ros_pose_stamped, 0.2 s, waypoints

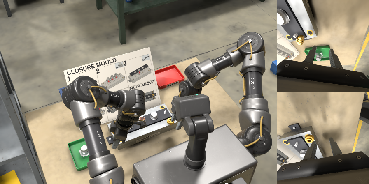R 432 -173 951, 2 26 -97, -100 7 0, 41. L 455 116 966, 16 29 -94, -87 49 0, 41. Base. Camera -491 430 2299, 63 -29 -72, -44 -90 -3
right_pose: {position: {x: 0.4319, y: -0.1729, z: 0.9514}, orientation: {x: -0.676, y: 0.725, z: 0.089, w: 0.097}}
right_gripper: {position: 0.0414}
left_pose: {position: {x: 0.4546, y: 0.1160, z: 0.9660}, orientation: {x: -0.498, y: 0.851, z: 0.084, w: 0.146}}
left_gripper: {position: 0.0406}
base: {forward: 0.0000, left: 0.0000, turn_left: 0.000}

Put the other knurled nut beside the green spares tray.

right_pose: {position: {x: 0.4437, y: -0.1699, z: 0.9514}, orientation: {x: -0.523, y: 0.829, z: 0.103, w: 0.169}}
right_gripper: {position: 0.0434}
left_pose: {position: {x: 0.4741, y: 0.1118, z: 0.9666}, orientation: {x: -0.306, y: 0.918, z: 0.078, w: 0.242}}
left_gripper: {position: 0.0421}
